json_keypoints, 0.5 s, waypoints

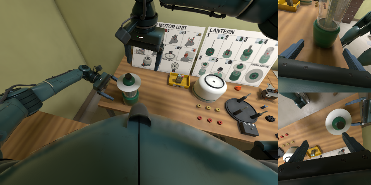R 411 -13 297, 1 0 -100, 40 92 0, 96. L 465 129 53, -34 -86 -39, -93 37 0, 110. Base. Head 0 55. Camera 102 0 551, 57 0 -82, 0 -100 0
{"right": {"points": [409.9, -13.3, 417.2, 387.2, -66.3, 297.1, 433.8, 39.9, 297.4]}, "left": {"points": [506.2, 232.1, 99.3, 404.7, 153.7, 52.9, 525.2, 105.1, 53.2]}, "base": [0.0, 0.0, 0.000], "head": [-0.001, 0.959]}

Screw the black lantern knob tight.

{"right": {"points": [383.4, -72.3, 434.8, 378.3, -134.1, 314.8, 388.8, -10.3, 314.9]}, "left": {"points": [468.0, 284.4, 141.2, 384.8, 188.9, 90.5, 512.9, 166.5, 89.3]}, "base": [-0.1, 0.0, 0.000]}
